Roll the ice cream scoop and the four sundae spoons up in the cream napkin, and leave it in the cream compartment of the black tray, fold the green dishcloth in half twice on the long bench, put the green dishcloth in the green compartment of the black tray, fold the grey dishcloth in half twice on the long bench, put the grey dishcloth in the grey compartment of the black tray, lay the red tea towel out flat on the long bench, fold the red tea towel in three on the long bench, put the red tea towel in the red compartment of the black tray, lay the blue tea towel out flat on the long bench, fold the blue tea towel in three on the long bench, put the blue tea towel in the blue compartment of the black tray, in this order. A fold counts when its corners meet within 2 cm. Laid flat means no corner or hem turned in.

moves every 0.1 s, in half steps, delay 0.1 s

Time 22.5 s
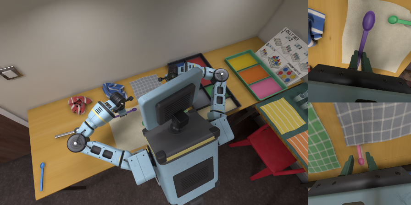C562 R541769424500600501459499591036e617710411 L456759361500600500541500409011e409717301

hold
R500510500
R499524502500502500503
R499536504500506500500e497510503
R499542504500506500495e497510503
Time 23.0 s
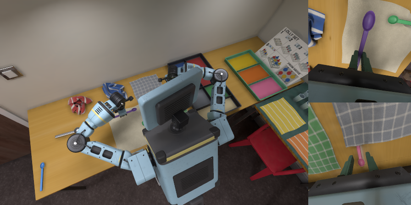C562 R541772424500600500460500591039e616711411 L456759361500600500541500409011e409717301

R499538502500506500500
R502528501
R502514501
hold
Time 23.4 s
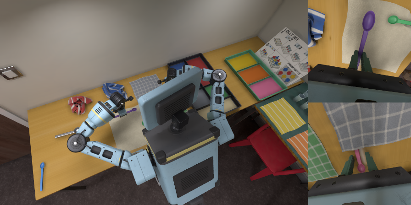C562 R541779425500600500463500593034e616713412 L456759361500600500541500409011e409717301

R500500500
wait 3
R500500500500502500496
hold
R500500500500500500496
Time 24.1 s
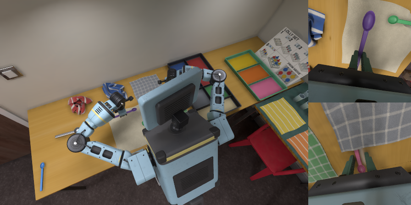C562 R541780425500600500464500593030e616714412 L456759361500600500541500409011e409717301

hold
R500500500500500500496
hold
R500500500500500500496
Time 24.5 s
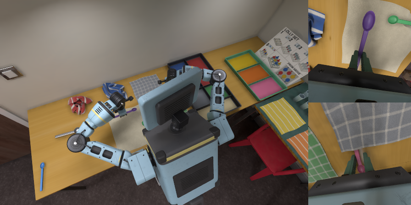C562 R541780425500600500464500593022e616714412 L456759361500600500541500409011e409717301

hold
R500500500500500500496
hold
R500500500500500500496
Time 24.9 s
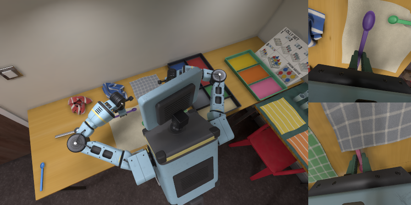C562 R541780425500600500464500593014e616714412 L456759361500600500541500409011e409717301

hold
R500500500500500500497
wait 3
R507498492
R517496485
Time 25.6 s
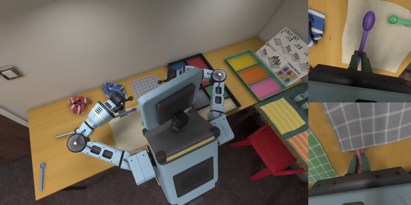C562 R541780425500600500464500593011e616714412 L456759361500600500541500409011e409717301

R522494483
R522496481
R519498479
R517498479
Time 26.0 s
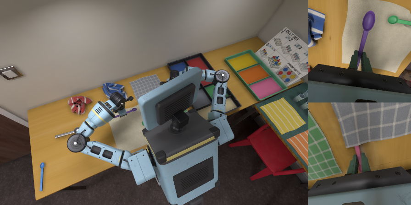C562 R545779421500600501464499593011e620713411 L456759361500600500541500409011e409717301

R517498479
R516498481
R516498481
R517496479
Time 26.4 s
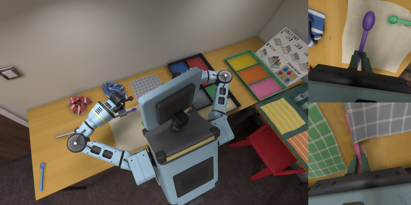C562 R549779416500600501464499593011e624713410 L456759361500600500541500409011e409717301

R510482480500498500500
R501466481e505478493
R490450475498496499500e496470494
R481440467498496499500e482466495
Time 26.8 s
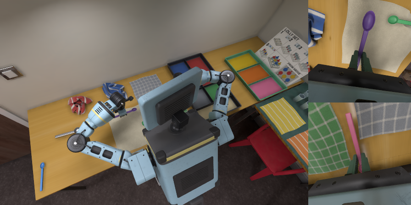C562 R550773412500600501463499593011e627711409 L456759361500600500541500409011e409717301

R470440461500496500500e471466497
R465446458500496500500e467466498
R469458464500496500500
R478470474
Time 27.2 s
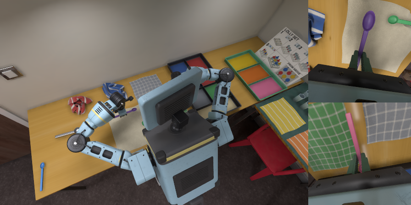C562 R544761404500600501460499592011e622704408 L456759361500600500541500409011e409717301

R490484487
R497496497
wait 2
B500501500
B498503500
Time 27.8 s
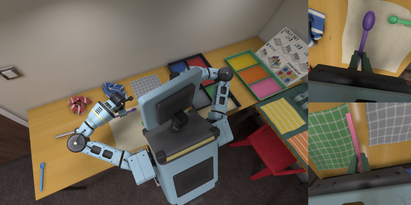C562 R542758401500600500459499591011e619701408 L456759361500600500541500409011e409717301

B496507500
B495511500
B493515499
B491518499
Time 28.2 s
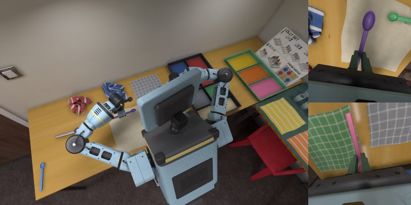C562 R540758399500600500459500591011e617701405 L454759359500600500541500409011e407717299

B490521500
B489524500
B487527499
B486530499
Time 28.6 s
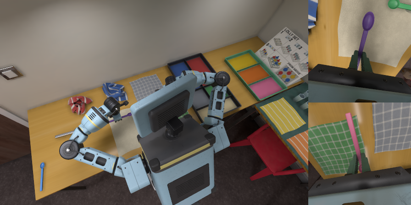C562 R534758391500600500459500591011e611701398 L448759352500600500541500409011e400717292

B485533499
B484534499
B483535499
B482537499
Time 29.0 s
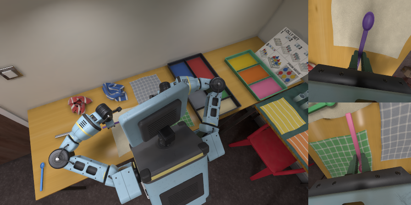C562 R524758380500600500460500592011e601701386 L438759340500600500540500409011e390717281

B481538499
L498500499 B481538499
B482539499
B482539499
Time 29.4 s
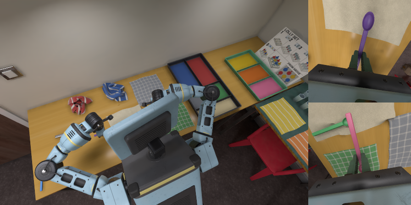C562 R513758366500600500460500592011e590701371 L426759327500600500540500408011e379717267

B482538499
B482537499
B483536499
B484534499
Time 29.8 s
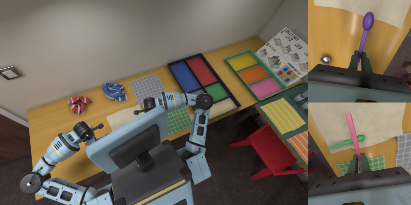C562 R501758352500600500460500592011e578701357 L414759313500600500540500408011e367717254

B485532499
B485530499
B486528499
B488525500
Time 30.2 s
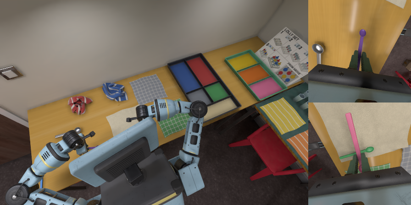C562 R491758340500600500461500592011e568701345 L404759301500600500540500408011e356717242

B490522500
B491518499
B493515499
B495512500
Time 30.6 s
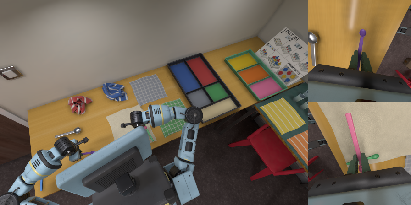C562 R484758332500600500461500592011e561701337 L397759293500600500539500408011e349717234

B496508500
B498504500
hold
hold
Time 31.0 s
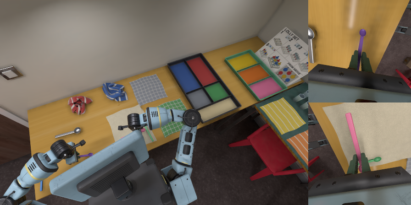C562 R481758328500600501461499592011e558701334 L394759290500600500539500408011e346717231

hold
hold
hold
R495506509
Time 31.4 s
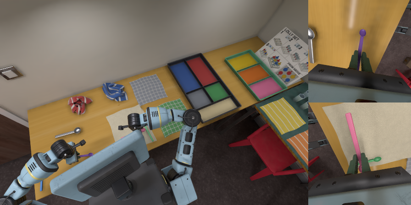C562 R481758329500600500461500592011e558701334 L394759290500600500539500408011e347717231

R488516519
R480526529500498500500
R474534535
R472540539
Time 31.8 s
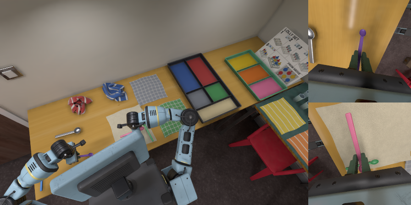C562 R478762333500600500460500592011e556703335 L394759290500600500539500408011e346717231

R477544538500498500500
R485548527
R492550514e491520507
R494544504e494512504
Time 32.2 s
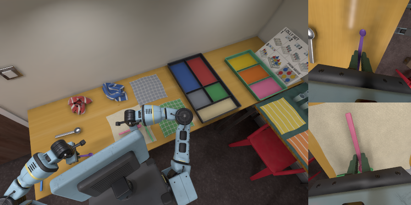C562 R474772340500600500459500591011e551709338 L394759290500600500539500408011e346717231

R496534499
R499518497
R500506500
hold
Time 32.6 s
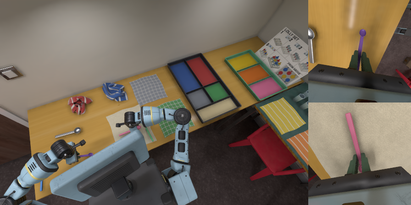C562 R473778340500600500459500591011e549711338 L394759290500600500539500408011e346717231

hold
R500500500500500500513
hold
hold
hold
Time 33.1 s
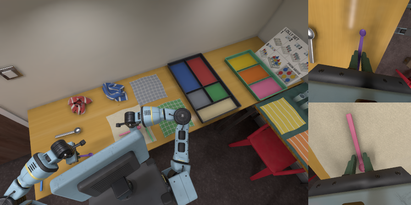C562 R473778340500600500459500591024e549711338 L394759290500600500539500408011e346717231

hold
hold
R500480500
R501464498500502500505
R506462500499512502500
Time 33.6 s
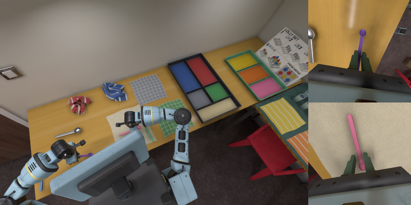C562 R473776340500600500459500591024e549711338 L394759290500600500539500408011e346717231

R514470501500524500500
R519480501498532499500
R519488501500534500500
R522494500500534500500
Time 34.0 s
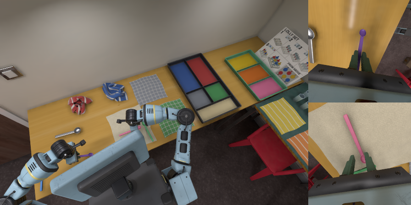C562 R476770340500600500477500597029e553708337 L394759290500600500539500408011e346717231

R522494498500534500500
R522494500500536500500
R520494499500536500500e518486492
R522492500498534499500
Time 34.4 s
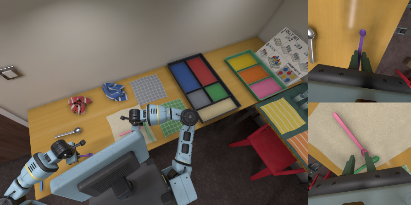C562 R481769340499600500504500600029e557707336 L394759290500600500539500408011e346717231

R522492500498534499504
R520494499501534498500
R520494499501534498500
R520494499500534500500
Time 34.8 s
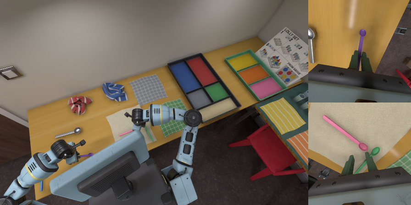C562 R485767340500600500529500596033e562705334 L394759290500600500539500408011e346717231

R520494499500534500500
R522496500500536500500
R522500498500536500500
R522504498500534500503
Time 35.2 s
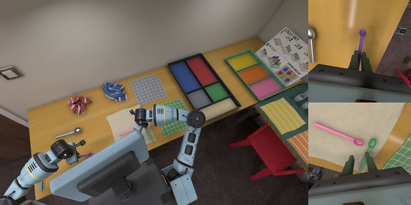C562 R490766339500600500554500584033e566704333 L394759290500600500539500408011e346717231

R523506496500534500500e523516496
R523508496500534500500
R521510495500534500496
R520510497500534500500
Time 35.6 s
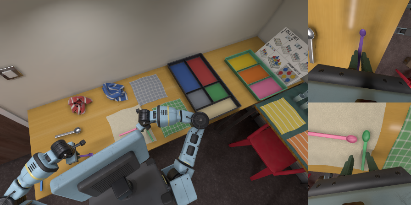C562 R495768339500600500573500568035e571707332 L394759290500600500539500408011e346717231

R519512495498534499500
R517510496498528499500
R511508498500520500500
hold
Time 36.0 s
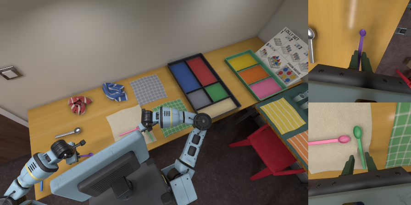C562 R499770338500600499587501549032e575708330 L394759290500600500539500408011e346717231

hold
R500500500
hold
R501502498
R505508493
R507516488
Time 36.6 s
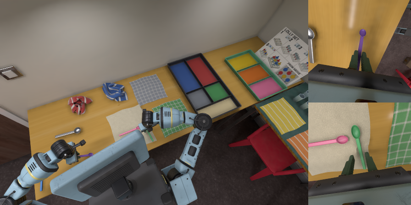C562 R499771337500600500588500547032e576708330 L394759290500600500539500408011e346717231

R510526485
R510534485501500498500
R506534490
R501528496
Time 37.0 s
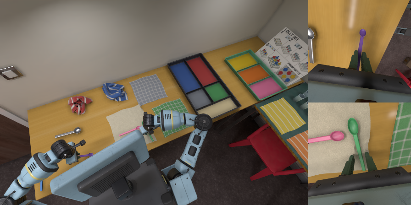C562 R501777334500600500588500547032e578711330 L394759290500600500539500408011e346717231

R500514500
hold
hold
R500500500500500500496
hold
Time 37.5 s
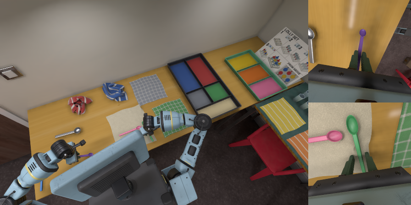C562 R501779334500600500588500547032e577712331 L394759290500600500539500408011e346717231

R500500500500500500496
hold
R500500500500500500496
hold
